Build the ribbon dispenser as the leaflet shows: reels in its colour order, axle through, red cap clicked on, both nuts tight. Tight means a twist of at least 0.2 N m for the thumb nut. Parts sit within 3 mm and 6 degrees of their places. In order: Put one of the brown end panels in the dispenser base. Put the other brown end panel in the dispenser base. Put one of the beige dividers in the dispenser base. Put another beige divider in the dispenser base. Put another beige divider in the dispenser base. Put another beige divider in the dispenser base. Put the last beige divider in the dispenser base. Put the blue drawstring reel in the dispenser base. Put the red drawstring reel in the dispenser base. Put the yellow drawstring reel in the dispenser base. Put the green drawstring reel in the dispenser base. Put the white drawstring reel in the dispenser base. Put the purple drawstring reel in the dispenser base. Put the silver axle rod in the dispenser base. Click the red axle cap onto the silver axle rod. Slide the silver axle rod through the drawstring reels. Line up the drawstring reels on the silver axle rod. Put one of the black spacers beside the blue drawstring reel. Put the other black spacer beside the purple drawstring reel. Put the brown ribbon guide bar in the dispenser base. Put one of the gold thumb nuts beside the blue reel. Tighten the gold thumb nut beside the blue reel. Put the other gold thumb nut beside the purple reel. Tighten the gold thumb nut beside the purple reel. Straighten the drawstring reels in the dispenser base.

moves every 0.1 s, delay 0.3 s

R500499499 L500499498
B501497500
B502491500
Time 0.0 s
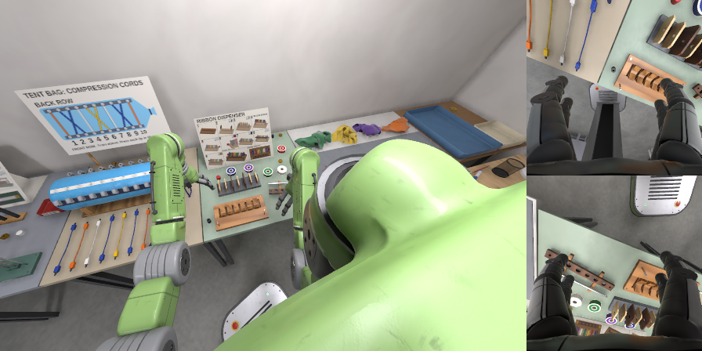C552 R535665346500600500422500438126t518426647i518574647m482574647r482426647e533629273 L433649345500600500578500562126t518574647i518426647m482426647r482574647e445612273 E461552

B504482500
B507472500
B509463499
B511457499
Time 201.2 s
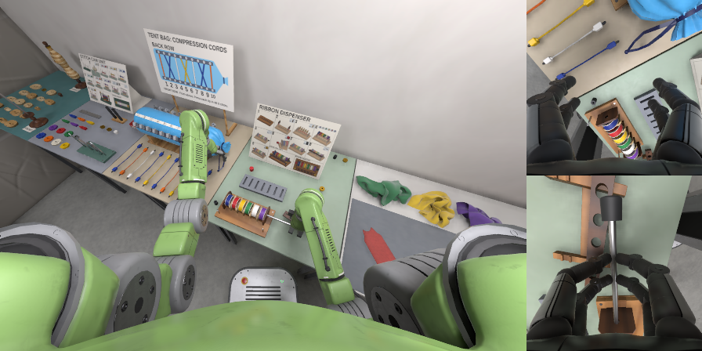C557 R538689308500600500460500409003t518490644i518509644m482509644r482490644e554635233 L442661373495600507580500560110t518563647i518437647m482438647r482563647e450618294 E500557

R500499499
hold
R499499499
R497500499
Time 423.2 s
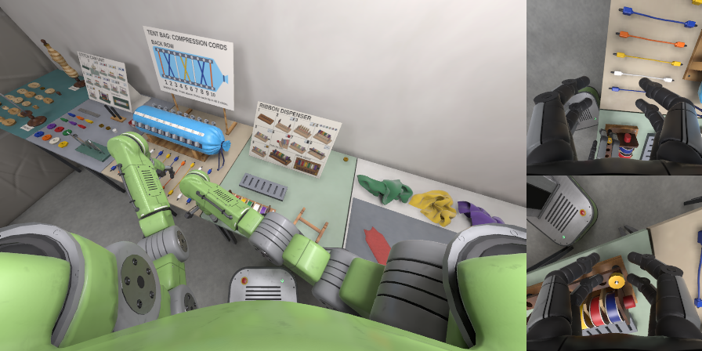C557 R448685323500600499426500567039t518472647i518527647m482528646r482477646e509610278 L398657344487599510528494596070t518543647i518457647m482457647r482543647e440618272 E500557

Rr500495501
hold
hold
R501499499
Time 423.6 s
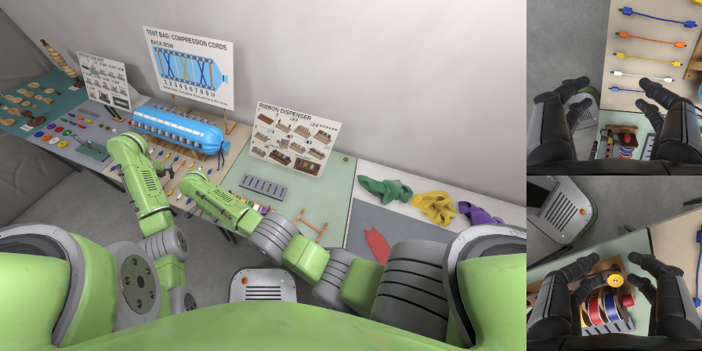C557 R448685323500600500425500566040t518472647i518528647m482528646r482473646e509610277 L398657344487599510528494596070t518543647i518457647m482457647r482543647e440618272 E500557

hold
hold
hold
R502500500500495500500i500501500
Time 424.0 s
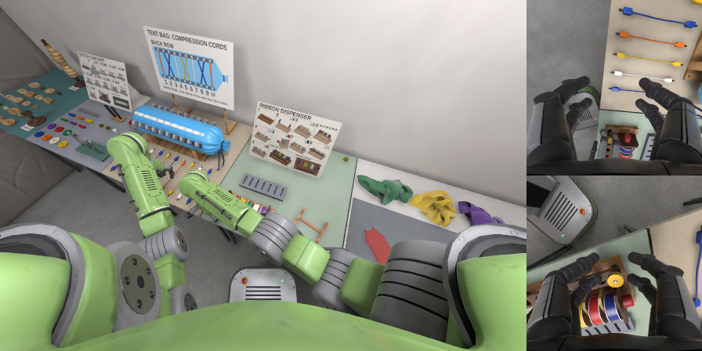C557 R447685323500600500425500566040t518472647i518528647m482528646r482472646e509610277 L398657344487599510528494596070t518543647i518457647m482457647r482543647e440618272 E500557

R504500502500491500500
R504499501500487500500
R504499499500484500500
R503500498500483500500
R503500498500483500500
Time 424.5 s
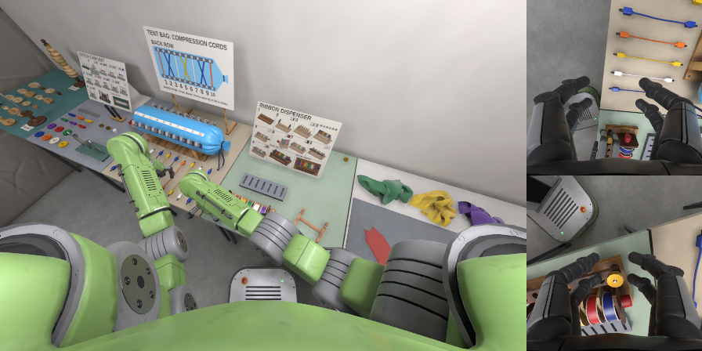C557 R448685323500600500419500559040t518472647i518528647m482528646r482472646e510610278 L398657344487599510528494596070t518543647i518457647m482457647r482543647e440618272 E500557

R504500498500483500500
R504499498500483500500
R503499498501483501500
R503499498501483501500
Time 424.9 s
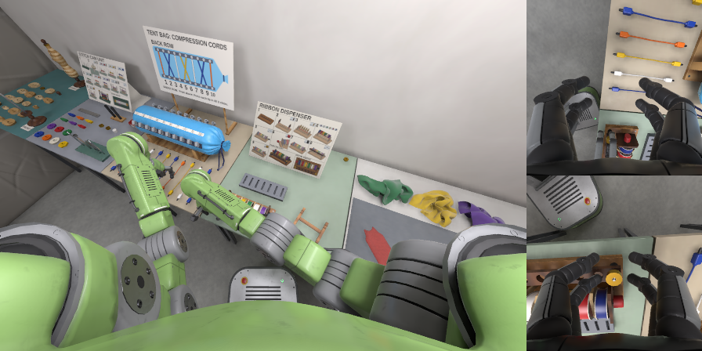C557 R449685323500600499408500540040t518472647i518529647m482528646r482472646e510611277 L398657344487599510528494596070t518543647i518457647m482457647r482543647e440618272 E500557

R504500499500483500500
R504499500500484500500
R503500499500486500500
R503500499500489500500
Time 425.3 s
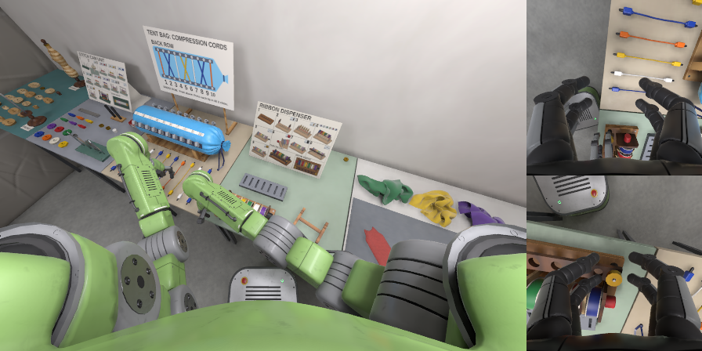C557 R450685322499600500401499515040t518472647i518529647m482528646r482472646e512613276 L398657344487599510528494596070t518543647i518457647m482457647r482543647e440618272 E500557

R502499499500494500500
R501499499500498500500
hold
Rt500504500i500497500m500497500r500502500
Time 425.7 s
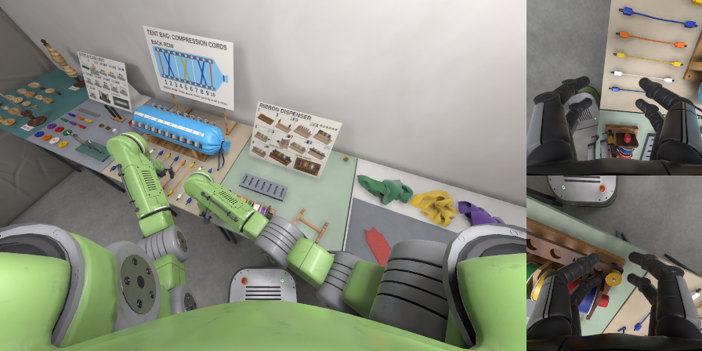C557 R451685323500600500400500492040t518472647i518529647m482528646r482472646e513614276 L398657344487599510528494596070t518543647i518457647m482457647r482543647e440618272 E500557

Rt500509500i500491500m500492500r500508500
Rt500511500i500488500m500488500r500512500
Rt500504499i500494499m500494499r500506499
Rt500502500i500499500m500499500r500501500
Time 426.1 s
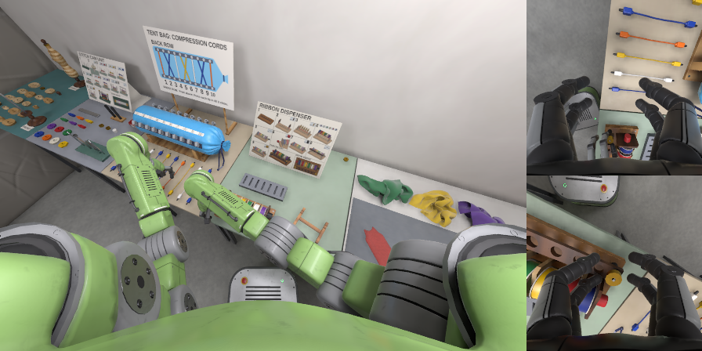C557 R451685323500600500400500492034t518476647i518526647m482526646r482474646e512614276 L398657344487599510528494596070t518543647i518457647m482457647r482543647e440618272 E500557

R501499499t500502500i500497500m500497500
Rt500507498i500491498m500491498r500509498
Rt500512496i500482494m500483494r500518494
Rt500515493i500478490m500478490r500524490
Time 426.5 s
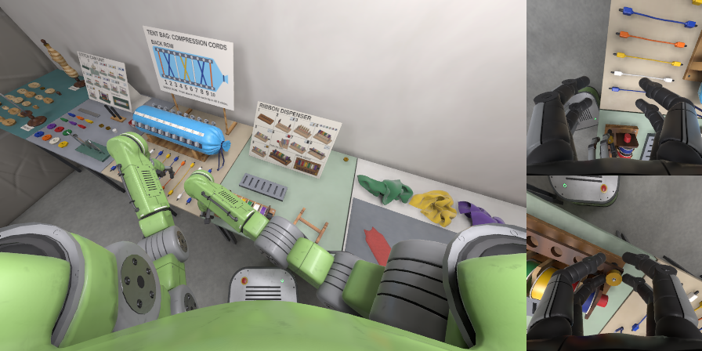C557 R451685323500600500400500492022t518482647i518520647m482520646r482479646e512614276 L398657344487599510528494596070t518543647i518457647m482457647r482543647e440618272 E500557

Rt500509496i500486494m500480492r500521492
Rt500492504i500511505m500499501r500503501
Rr500504501
hold
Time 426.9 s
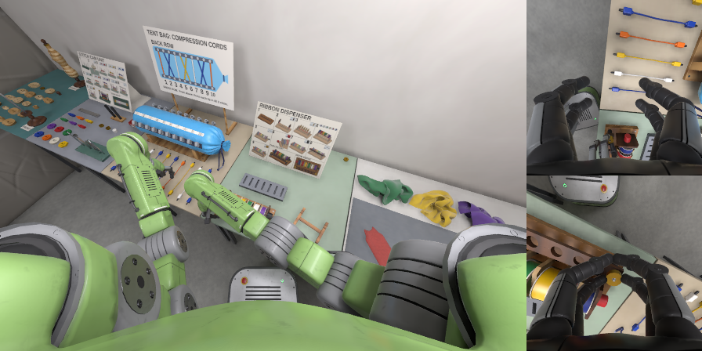C557 R451685323500600500400500492000t518493643i518504641m482517646r482481646e513614276 L398657344487599510528494596070t518543647i518457647m482457647r482543647e440618272 E500557

Rt500497501m500497500r500506499
Rr500507498
R501500499500501500500m500496499r500507498
R500500499500505500500r500508498
